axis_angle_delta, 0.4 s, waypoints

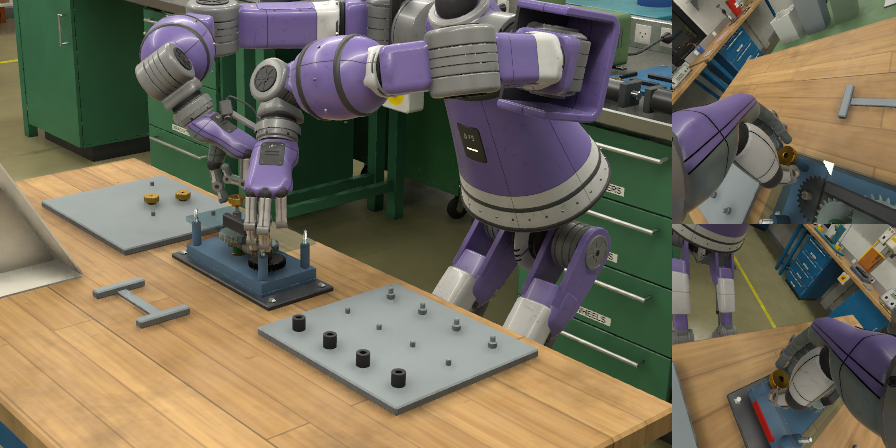R 477 -86 95, 0 1 -100, -60 80 1, 28, tips 15 25 125, 24 69 125, 6 68 125, -10 40 66. L 551 90 95, 0 0 -100, -68 -73 0, 30, tips 15 -25 124, 23 -70 125, 7 -69 125, -10 -40 66. Base. Camera 1408 1311 662, -59 -73 -34, -78 63 1

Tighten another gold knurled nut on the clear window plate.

right position: 0.0 0.0 -0.2; rotation: -0.10 -0.10 0.99 3.5; gripper: 2.0; thumb: 0.0 0.1 -0.1; index: 0.0 -0.6 0.0; middle: 0.0 -0.8 0.0; ring: 0.0 0.0 0.0
left position: -0.2 -0.1 -0.1; rotation: 0.02 0.05 1.00 3.3; gripper: 1.8; thumb: 0.0 -0.6 0.0; index: 0.0 0.5 0.0; middle: 0.0 0.8 0.0; ring: 0.0 0.0 0.0
base: -0.1 0.0 0.0
